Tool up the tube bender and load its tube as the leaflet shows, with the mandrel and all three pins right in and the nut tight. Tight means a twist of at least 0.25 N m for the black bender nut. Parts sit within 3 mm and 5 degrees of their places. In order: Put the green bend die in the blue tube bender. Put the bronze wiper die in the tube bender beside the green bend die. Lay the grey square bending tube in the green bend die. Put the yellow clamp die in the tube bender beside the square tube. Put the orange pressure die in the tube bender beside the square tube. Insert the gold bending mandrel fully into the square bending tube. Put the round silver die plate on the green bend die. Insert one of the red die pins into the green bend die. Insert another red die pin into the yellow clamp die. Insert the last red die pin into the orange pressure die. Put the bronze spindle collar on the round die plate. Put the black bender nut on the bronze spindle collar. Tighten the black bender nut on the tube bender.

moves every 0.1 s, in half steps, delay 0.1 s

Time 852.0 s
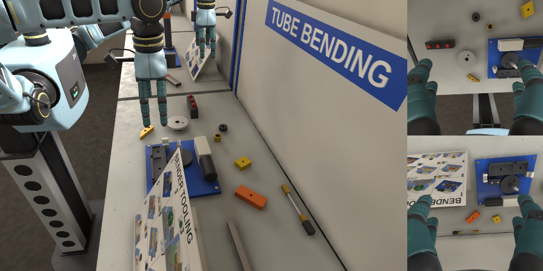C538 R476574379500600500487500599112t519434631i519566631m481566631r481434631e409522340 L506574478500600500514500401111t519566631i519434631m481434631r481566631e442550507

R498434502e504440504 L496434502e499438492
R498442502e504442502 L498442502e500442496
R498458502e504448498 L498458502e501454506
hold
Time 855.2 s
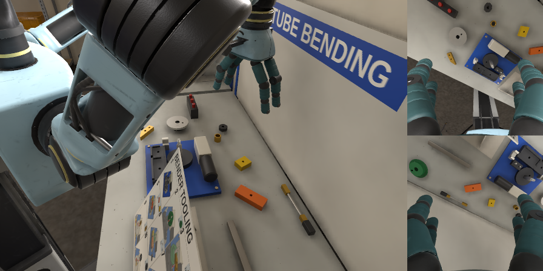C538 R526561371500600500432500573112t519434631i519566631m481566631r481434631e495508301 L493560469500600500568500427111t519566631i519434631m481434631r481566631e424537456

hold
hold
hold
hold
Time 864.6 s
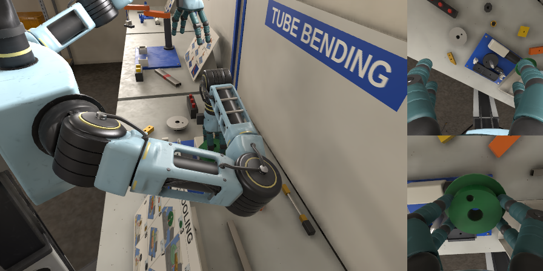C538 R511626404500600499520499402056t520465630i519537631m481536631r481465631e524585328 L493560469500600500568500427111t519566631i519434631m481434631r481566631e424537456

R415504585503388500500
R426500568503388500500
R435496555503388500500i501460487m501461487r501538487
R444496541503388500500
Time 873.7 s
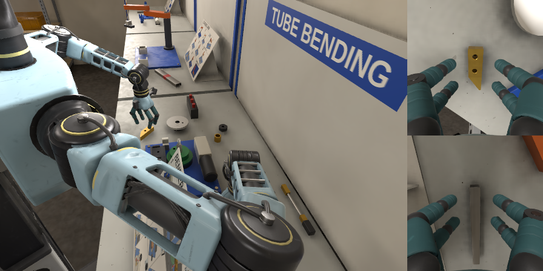C538 R527654355500600500598500522048t519468631i519532631m481532631r481468631e516566286 L442654475500600500587500451051t519534631i519467631m481467631r481534631e371570479

L499508502
L500522503498502499500
L500542503498504499500
L500556503
L500552503
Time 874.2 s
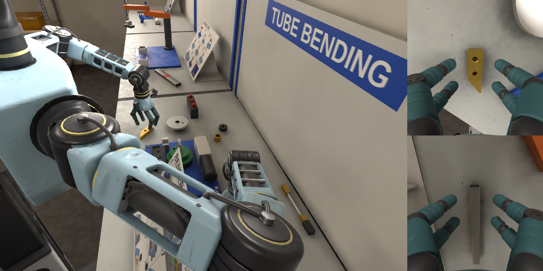C538 R527654355500600501598500522048t519468631i519532631m481532631r481468631e516566286 L443656476500600500587500451051t519534631i519467631m481467631r481534631e372571479

L499540502t500494500i500506500m500506500r500494500
L500522500t500488500i500512500m500512500r500488500
Lt500488500i500512500m500512500r500488500
L498504499t500488500i500512500m500512500r500488500
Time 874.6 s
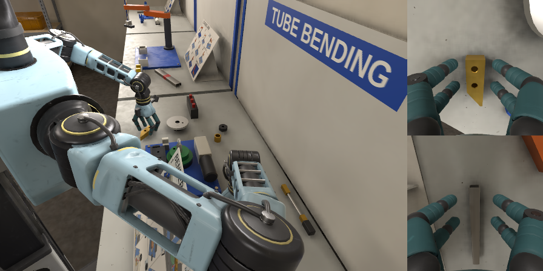C538 R527654355500600500598500522048t519468631i519532631m481532631r481468631e516566286 L443664476500600499586500449041t519528631i519471631m481471631r481529631e374574479

Lt500496499i500506498m500506498r500494498
Lt500489496i500518494m500518494r500483494
Lt500481492i500529486m500529486r500472487
Lt500477489i500535481m500535481r500466482
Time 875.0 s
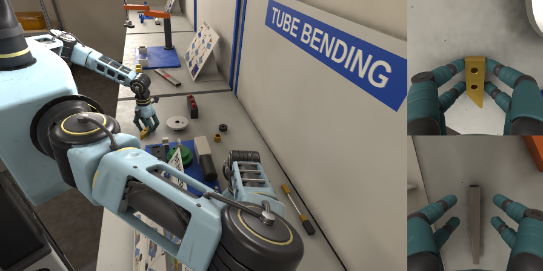C538 R527654355500600501598500522048t519468631i519532631m481532631r481468631e516566286 L443665476500600500586500449022t519519630i519481631m481481630r481519630e374575479

Lt500477489
L498496499
L498488499
L497476495500504500500t500478490
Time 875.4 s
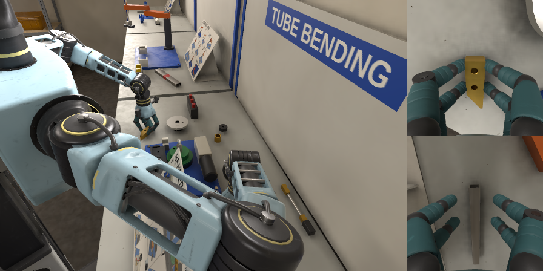C538 R527654355500600500598500522048t519468631i519532631m481532631r481468631e516566286 L443665476500600500586500449019t519518630i519482630m481482630r481518630e374575479

L491456474500516500500
L484444445500536500500
L474444404500560500500
L467456372500582500500
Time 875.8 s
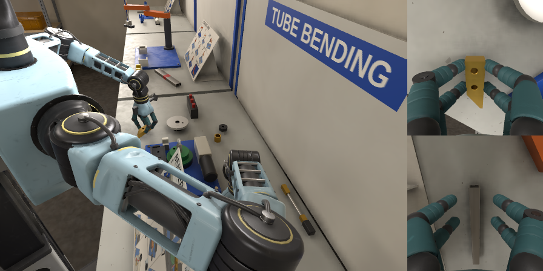C538 R527654355500600500598500522048t519468631i519532631m481532631r481468631e516566286 L442660473500600500583500444019t519518630i519482630m481482630r481518630e372573479

L463468350500596500500
L462474341500604500500e518498500
L472476342500606500500e543500502
L485476348499608502500e570498504
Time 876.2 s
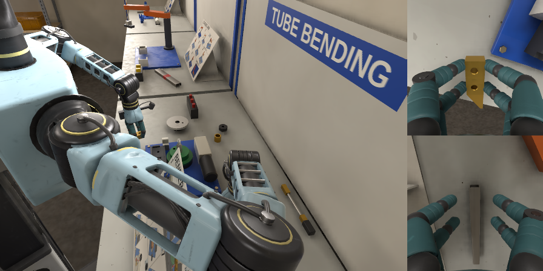C538 R527654355500600500598500522048t519468631i519532631m481532631r481468631e516566286 L437654453501600501549500413019t519518630i519482630m481482630r481518630e370571479

L507478359499608502500
L528478372499608502500
L553476385499608502500
L577476397499608502500
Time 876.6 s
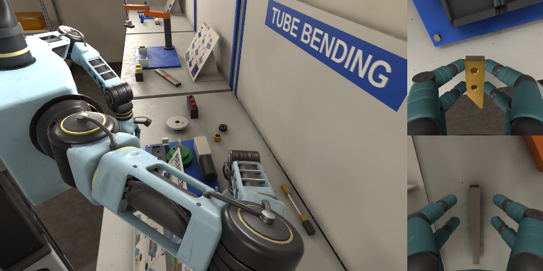C538 R527654355500600500598500522048t519468631i519532631m481532631r481468631e516566286 L438650428500600501487501401019t519518630i519482630m481482630r481518630e383572479

L602476411497608500500
L622478422497606500500
L639476432498606499500
L647476439498604499500
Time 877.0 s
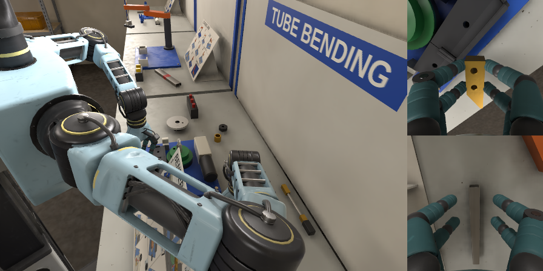C538 R527654355500600500598500522048t519468631i519532631m481532631r481468631e516566286 L454647415499600500435500424019t519518630i519482630m481482630r481518630e406571473

L645478445498600499500
L631484451498590499500
L596496464500566497500
L562508477498542496500
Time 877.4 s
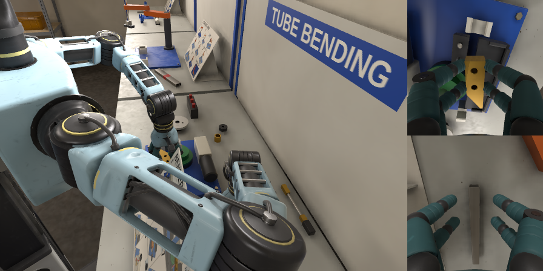C538 R527654354500600500598500522048t519468631i519532631m481532631r481468631e516566286 L476645406498600500406498467019t519517630i519482630m481482630r481518630e424570462

hold
hold
L502502501
hold
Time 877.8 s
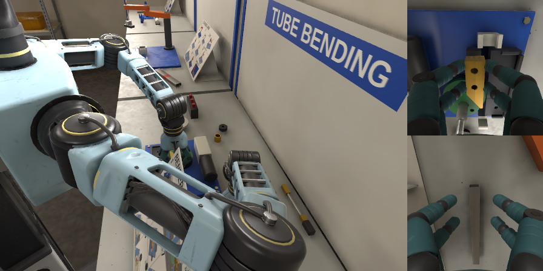C538 R527654355500600501598500522048t519468631i519532631m481532631r481468631e516566286 L481646404500600499402500480019t519517630i519482630m481482630r481518630e429571457

hold
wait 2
L497502500
L497506500
L497510500503500500500
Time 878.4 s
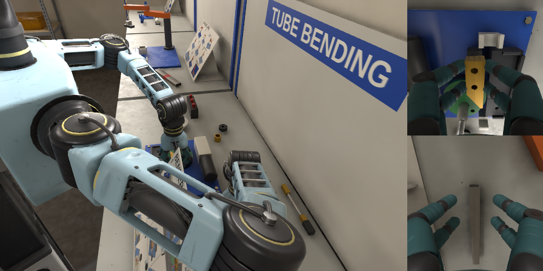C538 R527654355500600501598500522048t519468631i519532631m481532631r481468631e516566286 L482647404500600499402500480019t519517630i519482630m481482630r481518630e429571457

L497512500
L497512500
L497514500
L497514500
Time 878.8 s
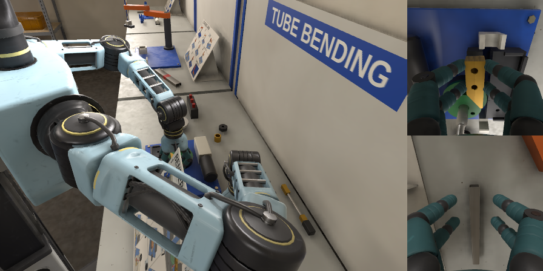C538 R527654355500600501598500522048t519468631i519532631m481532631r481468631e516566286 L482649404500600500402500480019t519517630i519482630m481482630r481518630e429572456

L497514500501502498500
L497512500
L497514500
L497512500
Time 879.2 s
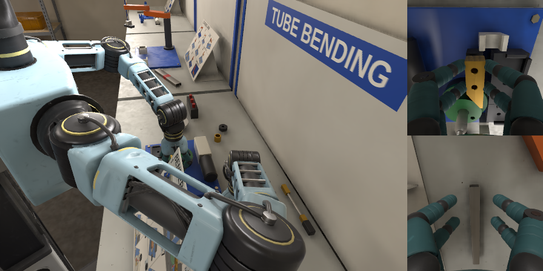C538 R527654355500600501598500522048t519468631i519532631m481532631r481468631e516566286 L482651404500600501402500480019t519518630i519482630m481482630r481518630e430573456

L497512500
L497508500
hold
hold
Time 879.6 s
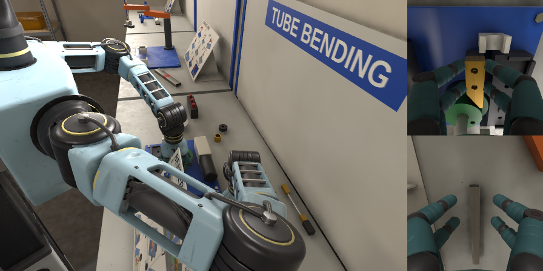C538 R527654355500600501598500522048t519468631i519532631m481532631r481468631e516566286 L482653404500600501402501481019t519518630i519482630m481482630r481518630e430574455

R497508500 Lt500483493i500529486m500528486r500473487
R497520500500498500500 L497498500t500493498i500512496m500511496r500489496
R494540500 L496488502t500501500i500499500m500499500r500501500
R494552500498498499500 L492476503t500503500i500497500m500497500r500503500
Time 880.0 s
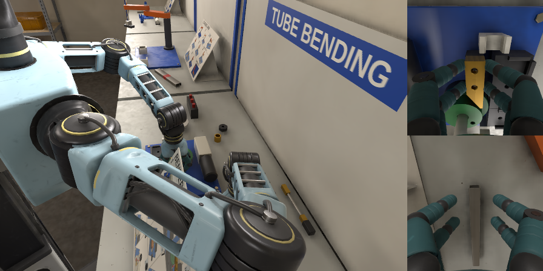C538 R527656355500600500597500522048t519468631i519532631m481532631r481468631e516566287 L482653404501600501402501481020t519518630i519481631m481481631r481519630e430574455

R496548499 L470456517500494500500t500504500i500496500m500496500r500505500
R497536500t500506500i500494500m500494500r500506500 L442442532500486500500t500503500
R497522500t500512500i500488500m500488500r500512500 L404446554500476500500i500498500r500502500
Rt500512500i500488500m500488500r500512500 L375456572500470500500t500502500i500497500m500497500r500502500
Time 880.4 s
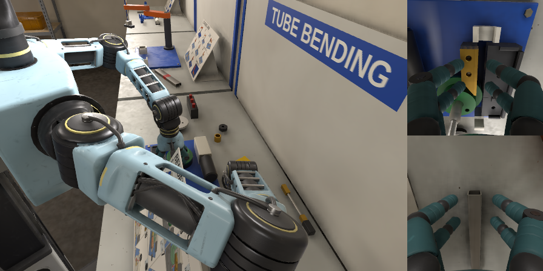C538 R527662355500600500597500523046t519469631i519531631m481531631r481469631e518568290 L479648406501600501402501478028t519522630i519478631m481478631r481523630e427571459

Rt500513500i500488500m500487500r500513500 L358466586499464502500t500503500
R497500500t500504499i500495499m500495499r500505499 L354470597499462502500t500503501r500502501
Rt500512496i500483494m500483494r500517494 L362472609500460503500m500498500
Rt500504499i500496499m500495499r500505499 L375472622500460503500i500499500
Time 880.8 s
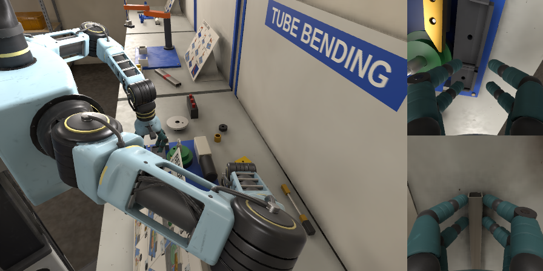C538 R527664355500600500597500523018t519483631i519518631m481517631r481483631e518569290 L457642420502600500409502460034t519526631i519475631m481475631r481525631e409566473

Rt500512496i500484494m500482493r500517493 L389472634500460503500r500501500
Rt500520490i500471485m500470484r500529484 L401472644500460503500
Rt500524487i500465479m500464478r500535479e502498501 L413472652500460503500e328480495
Rt500522489i500467481m500466480r500532481 L422472657500460503500
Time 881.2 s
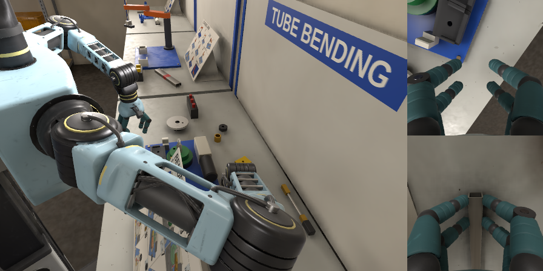C538 R527664355500600500597500523014t519486630i519516630m481516631r481486630e518569290 L440637441502600500419501441035t519526631i519474631m481474631r481526631e380563480

L431474654500462503500
L440476644500466503500
Rr500531482 L454482619500472503500
L467486588502480501500
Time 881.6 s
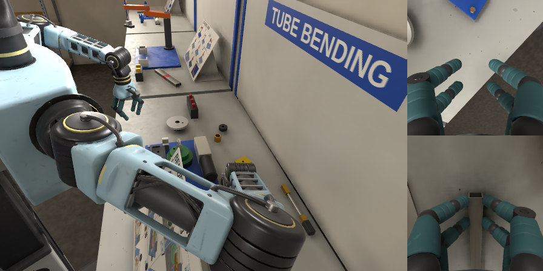C538 R527664355500600500597500523014t519486630i519516630m481516631r481486630e518568290 L431634462501600500431500428035t519526631i519474631m481474631r481526631e358561477

L480492551
hold
hold
hold
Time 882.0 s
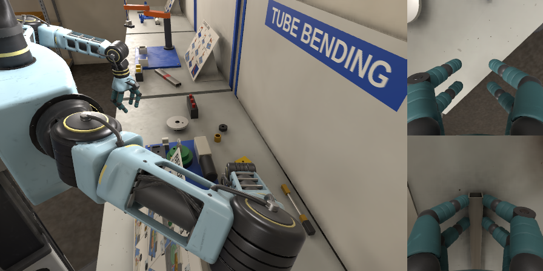C538 R527664355500600500597500523014t519486630i519516630m481516631r481486630e518568290 L427632473500600500437500422035t519526631i519474631m481474631r481526631e352561474

hold
Rt500520490i500468481m500467480r500530482
R498496499
R498486499
R498472499
R497444500t500521490i500467481m500466480r500531482
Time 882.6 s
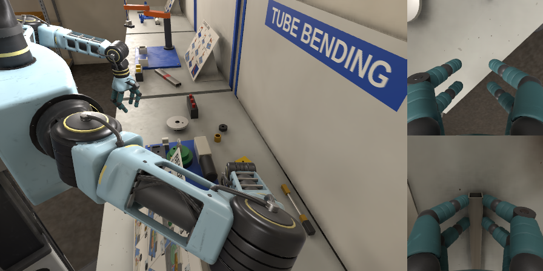C538 R527663355500600500597500523014t519486630i519516630m481516631r481486630e518568290 L427632473500600500437500422035t519526631i519474631m481474631r481526631e352561474

R496418502
R491392508
R486374517
R477366530
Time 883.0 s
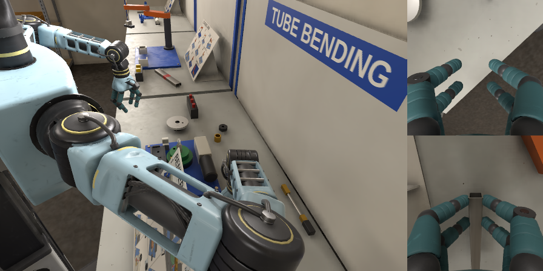C538 R526651355500600501597499523013t519486630i519516630m481515631r481486630e516566286 L427632473500600500437500422035t519526631i519474631m481474631r481526631e352561474

R466368542
R452376562e529474543 Le502502501
R441388578496500502500
R427408598e554464604
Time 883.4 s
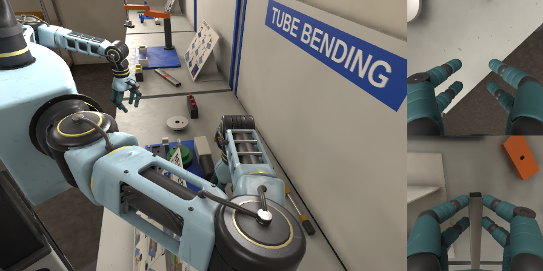C538 R521631362501600501597499523013t519486630i519516630m481515631r481486630e516563286 L427632473500600500437500422035t519526631i519474631m481474631r481526631e352561475

R417426613494500500500e559464632
R406448625e553462656 Le503496500
R401466631e541466674
R396482637497502500500e526472682
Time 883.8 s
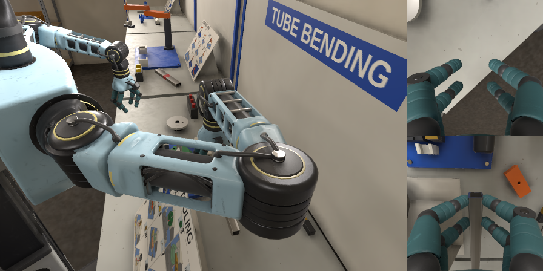C538 R509620380500600499597500523013t519486630i519516630m481515631r481486630e524558303 L427632473500600500437500422035t519526631i519474631m481474631r481526631e352562474

R393492640e507480690
R392496642e487488691
R392498642498500499500e469492684
R392502642e452500677
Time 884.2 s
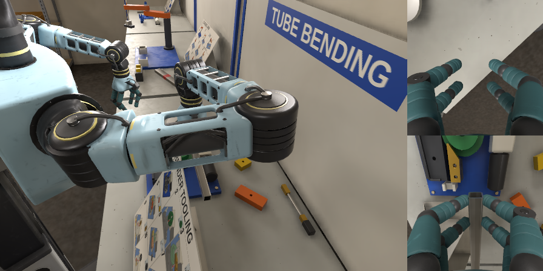C538 R494619402500600497598500522013t519486630i519516630m481515631r481486630e527554331 L427632473500600500437500422035t519526631i519474631m481474631r481526631e352561474

R395508639500500500500t500520491i500468482m500467480e435506668
R398522631500502500500
R405544621
R421572601
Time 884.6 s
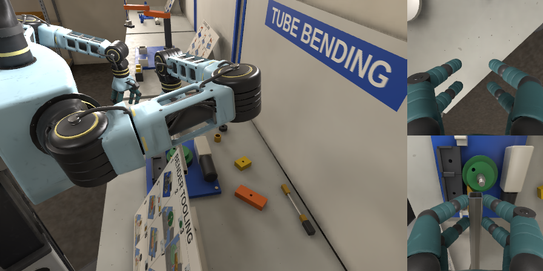C538 R479621423501600496598500522014t519486630i519516630m481515631r481486630e519554358 L427632473500600500437500422035t519526631i519474631m481474631r481526631e352561474

R437594580
R457608553
R474608530
R487590512
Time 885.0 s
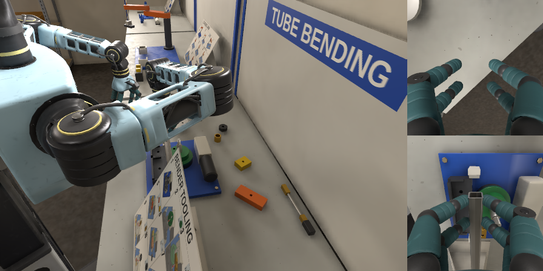C538 R470633435500600495598501521014t519486630i519516630m481515631r481486630e508562373 L427632473500600500437500422035t519526631i519474631m481474631r481526631e352561474

R495566503r500531482
R496538499 L500498497
R498518499500500500500t500519491
hold
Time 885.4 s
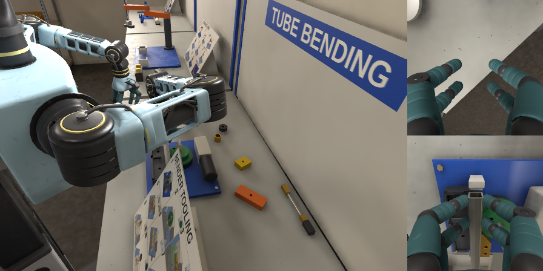C538 R468645437500600497598500521014t519486630i519516630m481515631r481486630e505568376 L427632473500600500437500422035t519526631i519474631m481474631r481526631e352561474

hold
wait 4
R502498494
hold
R502498494497500500500
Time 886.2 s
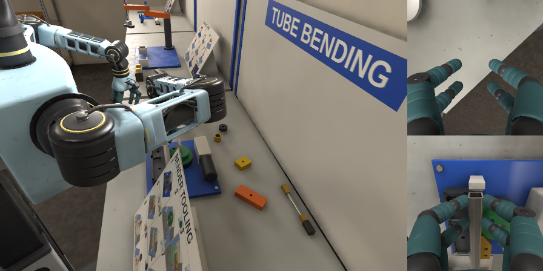C538 R468646437500600497598500521014t519486630i519516630m481515631r481486630e505569376 L427632473500600500437500422035t519526631i519474631m481474631r481526631e352561474

hold
hold
R500496497498500499500
hold
R500498497
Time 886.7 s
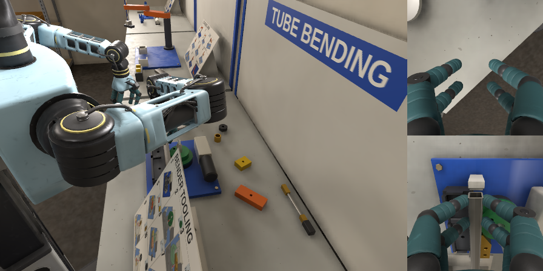C538 R468646437500600496598501521014t519486630i519516630m481515631r481486630e505569376 L427632473500600500437500422035t519526631i519474631m481474631r481526631e352561474

R497502497497498497500
R497506497496498499500
R498510499
R498512499
R498514499498500499500
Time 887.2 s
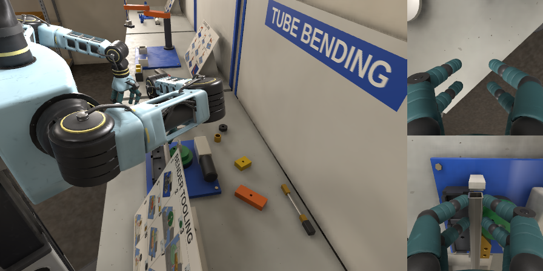C538 R468647437501600495598500522014t519486630i519516630m481515631r481486630e504569376 L427632473500600500437500422035t519526631i519474631m481474631r481526631e352561474

R500514497
R500514497
R501512496
R503512497
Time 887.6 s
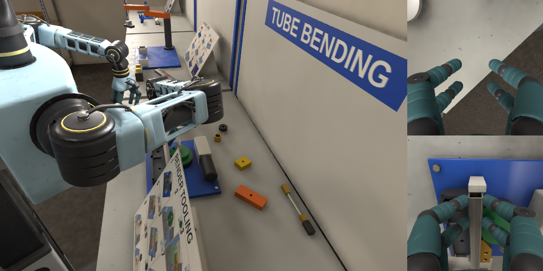C538 R468650437501600494598500522014t519486630i519516630m481515631r481486630e503571377 L427632473500600500437500422035t519526631i519474631m481474631r481526631e352561474

R503512497
R501514498500502500500
R501512498
R500508500
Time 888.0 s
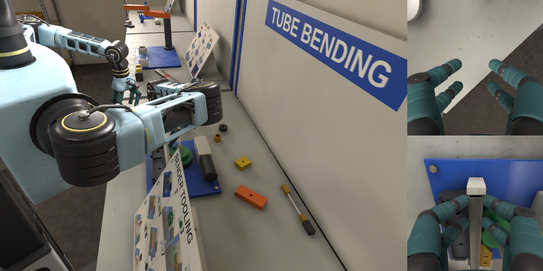C538 R468652437501600494598500521014t519486630i519516630m481515631r481486630e503572377 L427632473500600500437500422035t519526631i519474631m481474631r481526631e352561474

R500504500
hold
hold
hold
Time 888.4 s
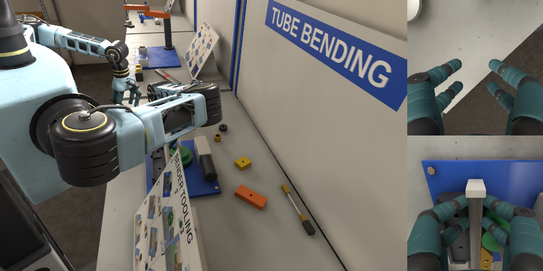C538 R468653438501600495598500521014t519486630i519516630m481515631r481486630e502573377 L427632473500600500437500422035t519526631i519474631m481474631r481526631e352561474

Rt500515494i500475487m500474486r500525487
R500496500t500505499i500491497m500490497r500509497
R500488500t500499500i500501500m500501500r500499500
R500474500500502500500t500497500i500503500m500503500r500497500
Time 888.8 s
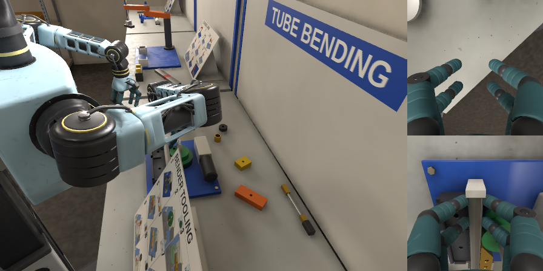C538 R468653438501600495598500521015t519485631i519516630m481516631r481485631e502573377 L427632473500600500437500422035t519526631i519474631m481474631r481526631e352561474

R509448502500508500500t500495500i500505500m500505500r500496500
R520428504500522500500t500499500i500501500m500501500r500499500
R545432512501548498500t500494500i500506500m500507500r500493500
R570448520501572496500t500494500
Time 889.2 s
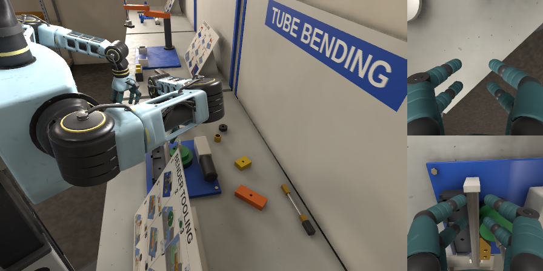C538 R470646439501600495599500515023t519481631i519520631m481520631r481481631e504570377 L427632473500600500437500422035t519526631i519474631m481474631r481526631e352561474

R590470527501592496500t500492500i500507500m500508500r500492500
R600486530501600496500m500505500
R602494529504604495500t500494500i500506500m500505500r500494500
R601496526504606495500t500494500i500506500m500505500r500494500
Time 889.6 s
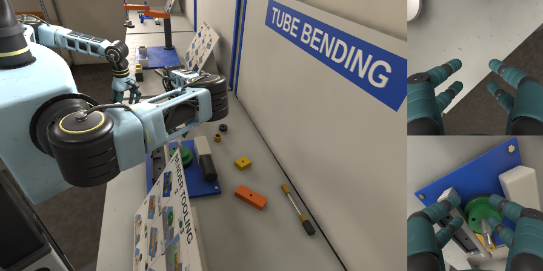C538 R481641442500600495597498475037t519474631i519526631m481527631r481474631e506567375 L427632473500600500437500422035t519526631i519474631m481474631r481526631e352561475

R601498520504606495500i500505500m500505500r500494500
R600498512504606495500t500495500i500506500m500506500r500494500
R600500503504604495500
R599498492504604495500t500495500i500506500m500506500r500495500
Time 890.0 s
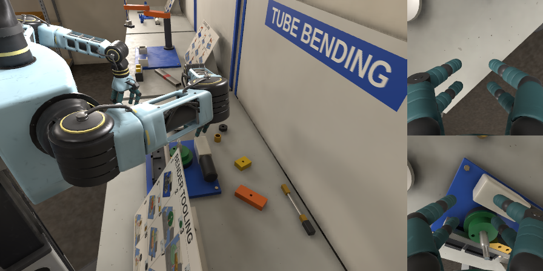C538 R499641447499600496563497422051t519467631i519533631m481533631r481467631e507568374 L427632473500600500437500422035t519526631i519474631m481474631r481526631e352561474

R598498484503604497500m500504500r500496500
R596498474503604497500t500495500i500505500m500505500r500495500
R595498466503606497500r500496500
R593498456503606497500t500495500i500505500m500505500r500495500
